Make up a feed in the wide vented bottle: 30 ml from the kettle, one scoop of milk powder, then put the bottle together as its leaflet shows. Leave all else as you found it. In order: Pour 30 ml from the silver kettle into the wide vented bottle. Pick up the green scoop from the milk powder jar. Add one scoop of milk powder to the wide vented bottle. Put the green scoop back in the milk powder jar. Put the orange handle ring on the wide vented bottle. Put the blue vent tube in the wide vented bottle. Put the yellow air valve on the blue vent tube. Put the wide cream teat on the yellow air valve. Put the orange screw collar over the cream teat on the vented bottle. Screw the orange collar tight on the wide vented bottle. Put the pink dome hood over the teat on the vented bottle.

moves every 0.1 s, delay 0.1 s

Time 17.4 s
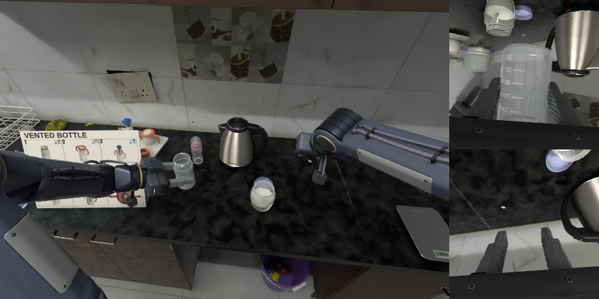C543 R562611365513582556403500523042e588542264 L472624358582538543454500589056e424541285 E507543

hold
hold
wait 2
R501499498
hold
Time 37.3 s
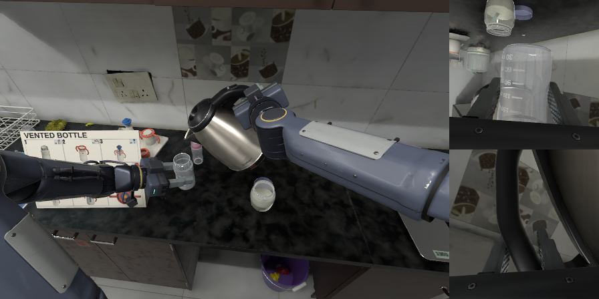C543 R517567380491518598415550483032e564534260 L472624358582538543454500589056e424541284 E507543

R500497498499500503500
hold
R501497498
R501498497500500501500
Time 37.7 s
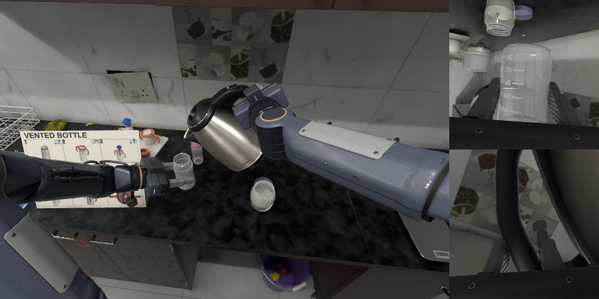C543 R517567380491518598414549483031e564534260 L472624358582538543454500589056e424541284 E507543

R500498497500499499500
R500498498500499496500
R500498498500498494500
R500498498500498493500
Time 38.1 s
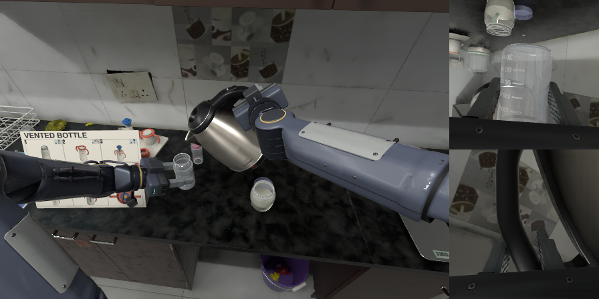C543 R517568379491518598418554483031e564534260 L472624358582538543454500589056e424541284 E507543

R500498497500498492500
R499498497500498492500
R500499498500498492500
R500499498500498493500
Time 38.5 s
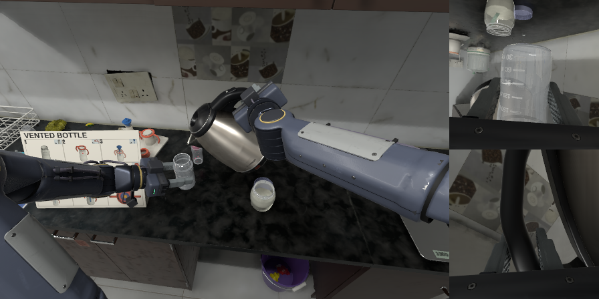C543 R516568379490519598427565480028e564534260 L472624358582538543454500589056e424541284 E507543

R500498498500499496500
R500498498500500498500
R501497498500500500500
hold
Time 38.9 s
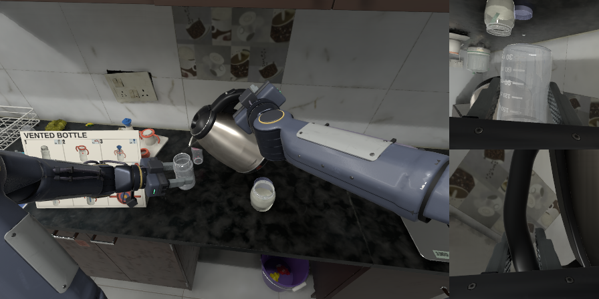C543 R516569379491519598433571480027e563534260 L472624358582538543454500589056e424541284 E507543

hold
hold
R498496497500500499500
R497495497500499497500
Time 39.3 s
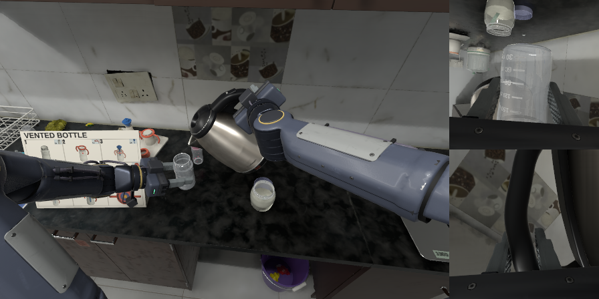C543 R516569379491518598433571480026e563534260 L472624358582538543454500589056e424541284 E507543

R495495496500499495500
R494494496501499493500
R493493496501499492500
R494493496501499493500
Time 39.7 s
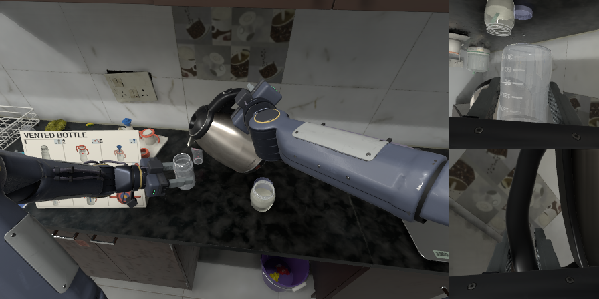C543 R513567379491518598441579480025e562533260 L472624358582538543454500589056e424541284 E507543

R494493496501499493500
R494494496502500492500
R493493496502500493500
R492494496501500495500
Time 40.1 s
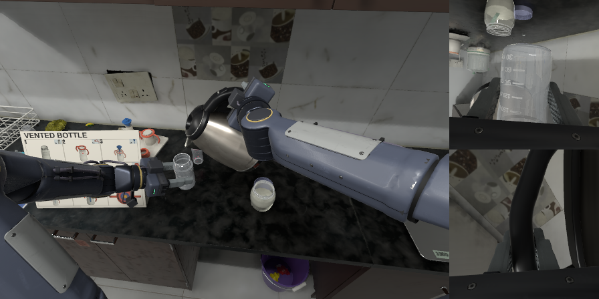C543 R511566378493517598451585482023e561533260 L472624358582538543454500589056e424541284 E507543

R492494496501500497500
R492495495501500497500
R495495496501500497500
R497496497500499498500
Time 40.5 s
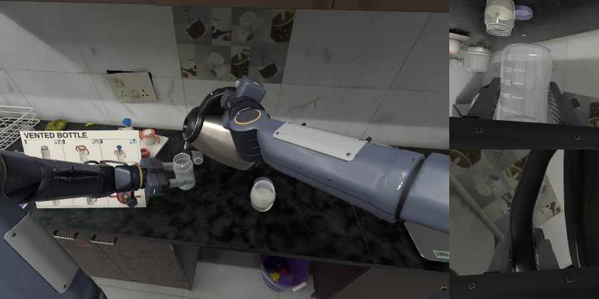C543 R507564377494515599458589484023e558533261 L472624358582538543454500589056e424541284 E507543

R499496498
R500497498500500500500
hold
hold
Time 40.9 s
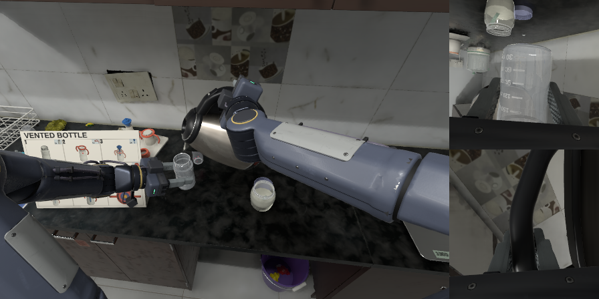C543 R506564377494515599459590484023e558533261 L472624358582538543454500589056e424541284 E507543

R500498497500500499500
R500498497500500498500
R499499497500500498500
R499499498500500499500
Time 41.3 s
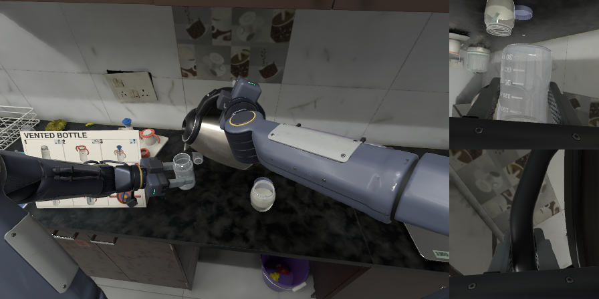C543 R506565377494515599461591484023e558533261 L472624358582538543454500589056e424541284 E507543

hold
hold
R502497497500500500500
hold
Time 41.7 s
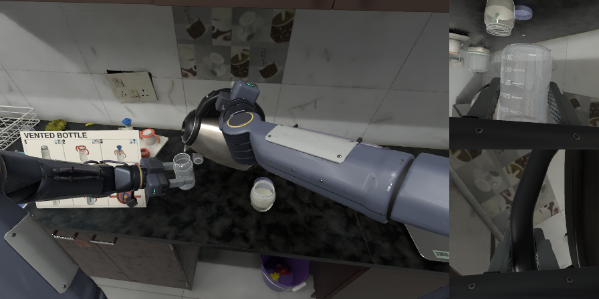C543 R505565377494514599462591484023e557533261 L472624358582538543454500589056e424541284 E507543

R501497498
hold
R499496498500500499500
R498495498500500498500
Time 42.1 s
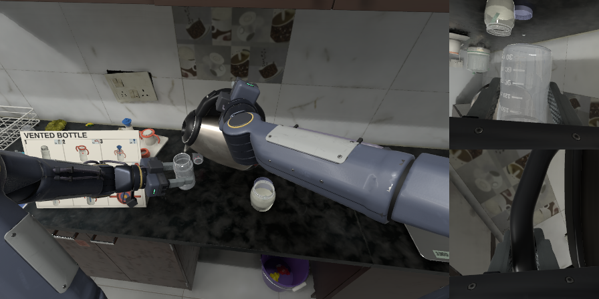C543 R505565377494514599462591485023e557533261 L472624358582538543454500589056e424541284 E507543

hold
hold
hold
R502497497500500500500
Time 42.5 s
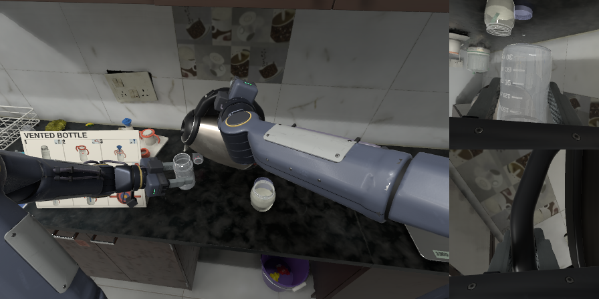C543 R504564377494514599464592485023e557533261 L472624358582538543454500589056e424541284 E507543

hold
hold
R499495498500500499500
hold
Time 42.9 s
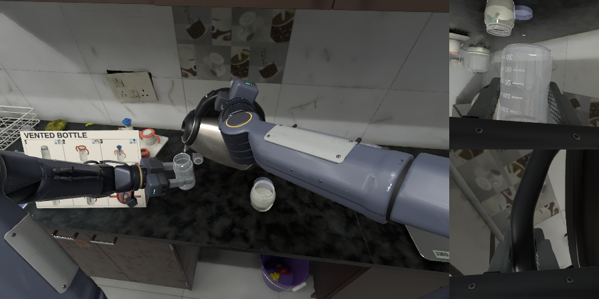C543 R505564376495514599464592485023e557533261 L472624358582538543454500589056e424541284 E507543

R499495496501500499500
hold
hold
hold
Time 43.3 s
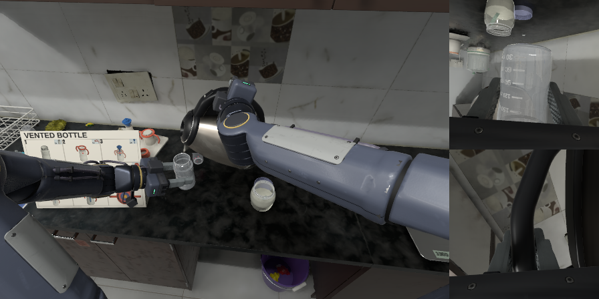C543 R504564376495513599466593486023e557533261 L472624358582538543454500589056e424541284 E507543

R501497499
hold
hold
R500496497500500499500
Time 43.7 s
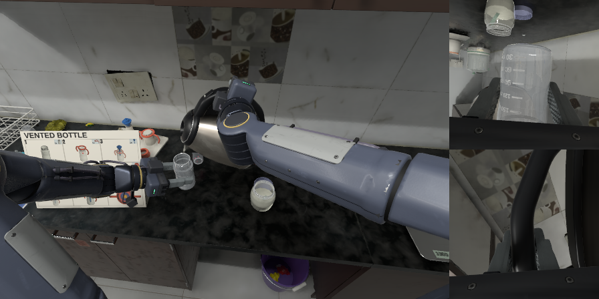C543 R504564376495513599466593486023e556533261 L472624358582538543454500589056e424541284 E507543

R498494497500500498500
hold
hold
hold
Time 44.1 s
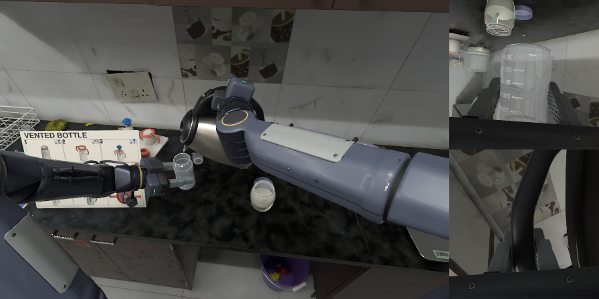C543 R503563376495513599467593486023e556533261 L472624358582538543454500589056e424541285 E507543

hold
R500496498500500499500
R500496498
R500496498500500499500
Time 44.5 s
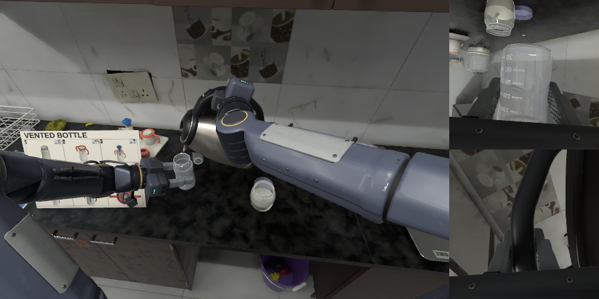C543 R503563376495513599468594486023e556533261 L472624358582538543454500589056e424541284 E507543

R500497498
hold
hold
R500496498500500499500
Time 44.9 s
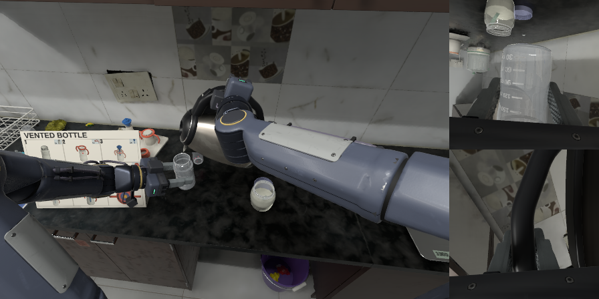C543 R503563376495513599469594486023e556533261 L472624358582538543454500589056e424541284 E507543

R499495497500500498500
hold
R500496497501500500500
hold
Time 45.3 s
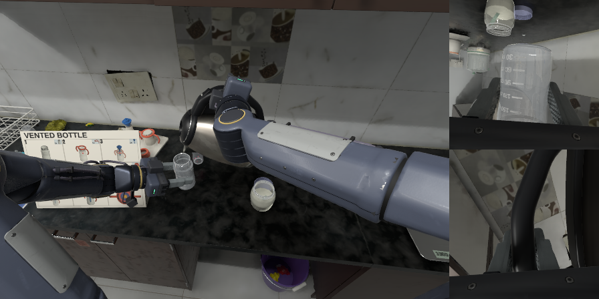C543 R502562376495513599470594486023e555533261 L472624358582538543454500589056e424541285 E507543

hold
hold
hold
hold
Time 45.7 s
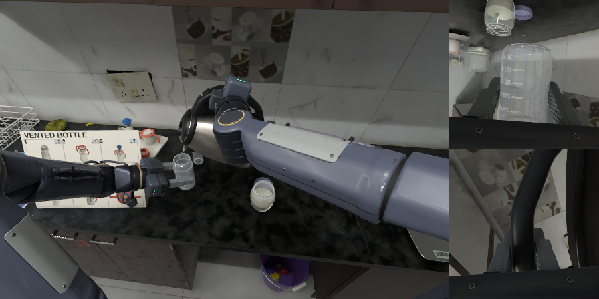C543 R502562376495512599470594487023e555533261 L472624358582538543454500589056e424541284 E507543

hold
hold
hold
hold
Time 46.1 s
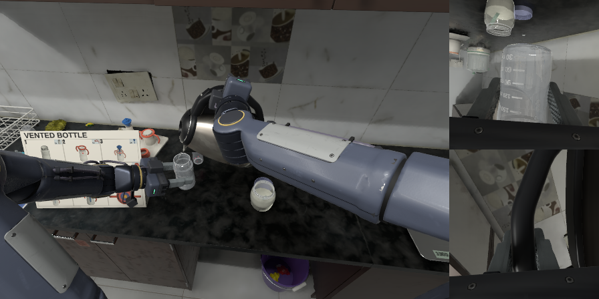C543 R502562376495512599470594487023e555533261 L472624358582538543454500589056e424541284 E507543

hold
hold
hold
hold
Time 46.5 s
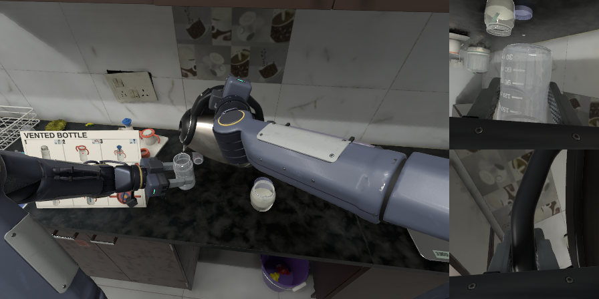C543 R502562376495512599470594487023e555533261 L472624358582538543454500589056e424541284 E507543

hold
hold
hold
hold
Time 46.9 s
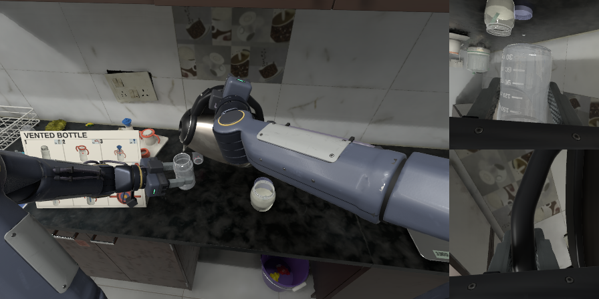C543 R502562376495512599470594487023e555533261 L472624358582538543454500589056e424541284 E507543

hold
hold
hold
hold
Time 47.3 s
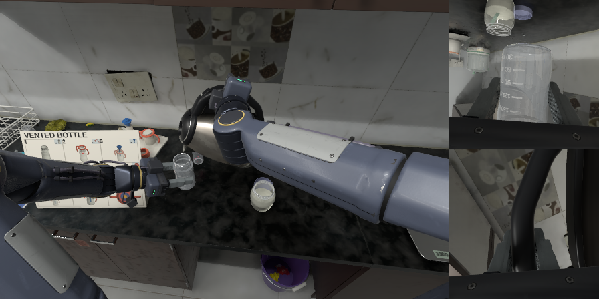C543 R502562376495512599470594487023e555533261 L472624358582538543454500589056e424541284 E507543

hold
hold
hold
hold
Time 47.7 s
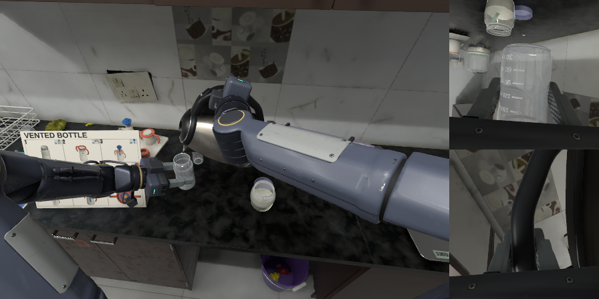C543 R502562376495512599470594487023e555533261 L472624358582538543454500589056e424541284 E507543

hold
hold
hold
hold
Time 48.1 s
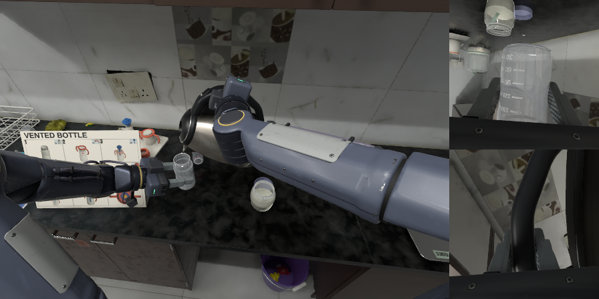C543 R502562376495512599470594487023e555533261 L472624358582538543454500589056e424541284 E507543

hold
hold
hold
hold
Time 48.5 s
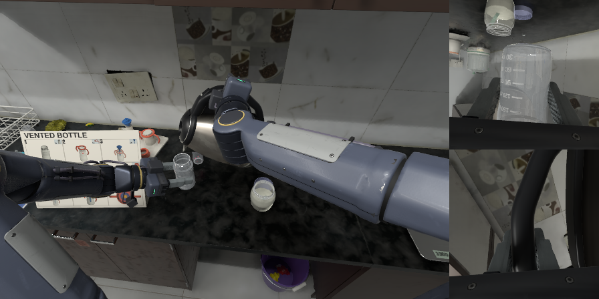C543 R502562376495512599470594487023e555533261 L472624358582538543454500589056e424541284 E507543

hold
hold
hold
R500496497500500499500
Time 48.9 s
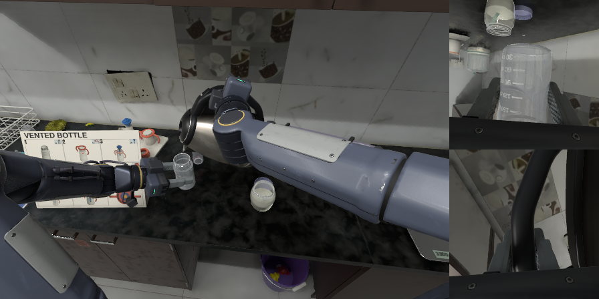C543 R502562376495512599470594487023e555533261 L472624358582538543454500589056e424541284 E507543

hold
R499496498500500499500
hold
hold
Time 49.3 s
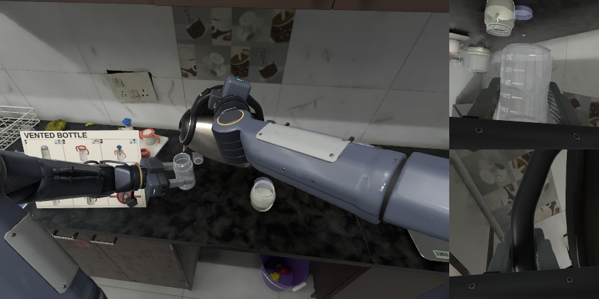C543 R501562376496512599471595487023e555533261 L472624358582538543454500589056e424541285 E507543

R502497498
hold
hold
hold
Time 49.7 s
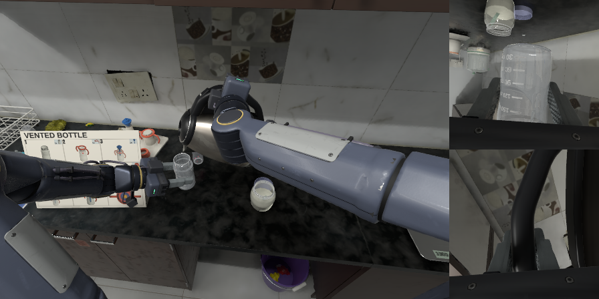C543 R502562376496512599471595487023e555533261 L472624358582538543454500589056e424541284 E507543

R502497498
hold
hold
hold
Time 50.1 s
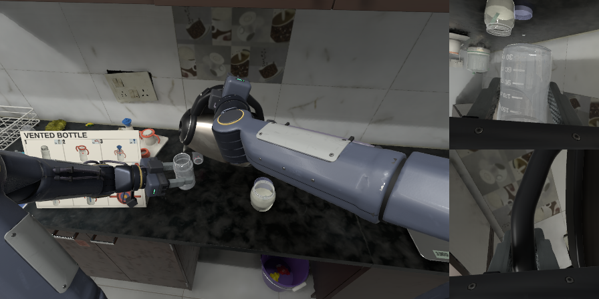C543 R502562376496512599471595487023e555533261 L472624358582538543454500589056e424541284 E507543

hold
hold
hold
hold
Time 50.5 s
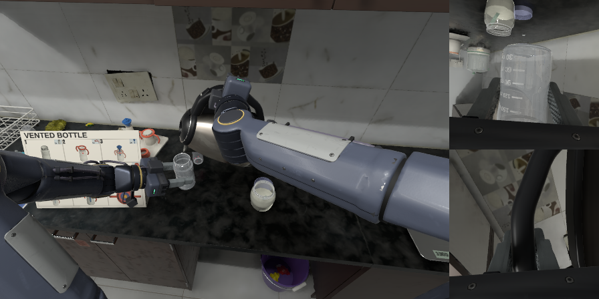C543 R502562376496512599471595487023e555533261 L472624358582538543454500589056e424541284 E507543

hold
hold
hold
hold
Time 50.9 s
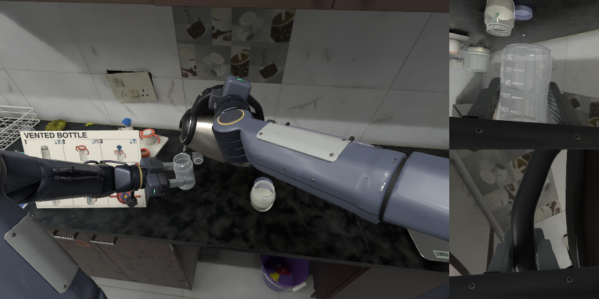C543 R502562376496512599471595487023e555533261 L472624358582538543454500589056e424541284 E507543

hold
hold
hold
hold
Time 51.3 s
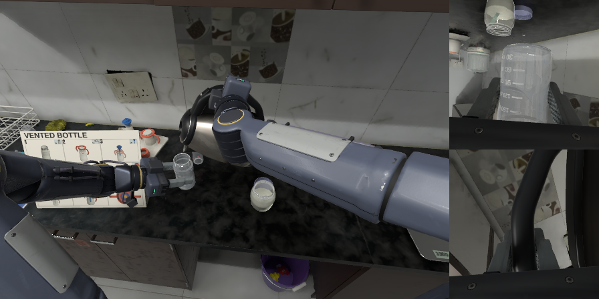C543 R502562376496512599471595487023e555533261 L472624358582538543454500589056e424541284 E507543

hold
hold
hold
hold
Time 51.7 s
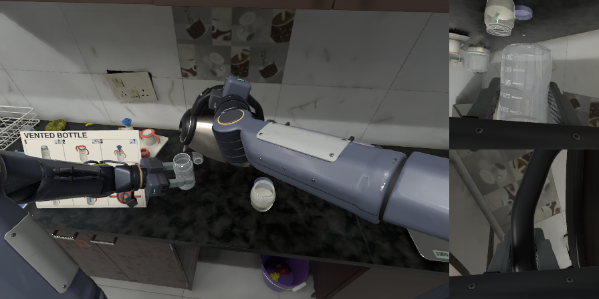C543 R502562376496512599471595487023e555533261 L472624358582538543454500589056e424541284 E507543

hold
hold
hold
hold
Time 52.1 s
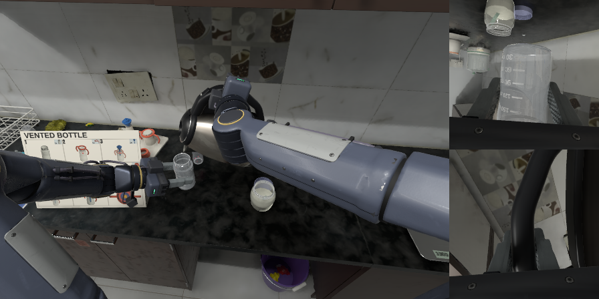C543 R502562376496512599471595487023e555533261 L472624358582538543454500589056e424541284 E507543

hold
hold
hold
hold
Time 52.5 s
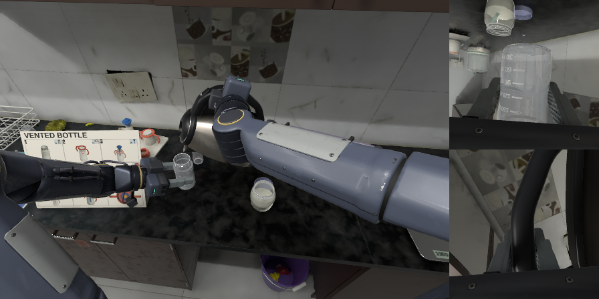C543 R502562376496512599471595487023e555533261 L472624358582538543454500589056e424541284 E507543

R501497496
R502496495
R502496494
R502496495
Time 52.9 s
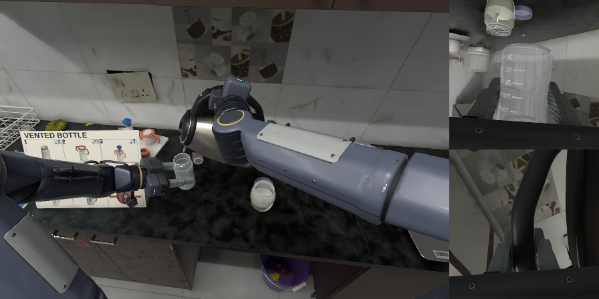C543 R502562375496513599471595487023e556533261 L472624358582538543454500589056e424541284 E507543

R500496494501500499500
R499495495501500498500
R500496497500500499500
hold
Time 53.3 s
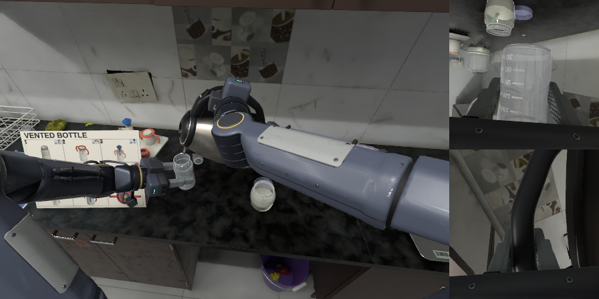C543 R502561373496512599473595487023e556533260 L472624358582538543454500589056e424541285 E507543

hold
hold
hold
hold
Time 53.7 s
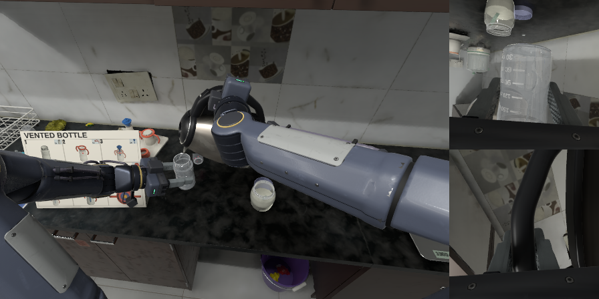C543 R502561374496512599472595487023e556533260 L472624358582538543454500589056e424541285 E507543

hold
hold
hold
hold
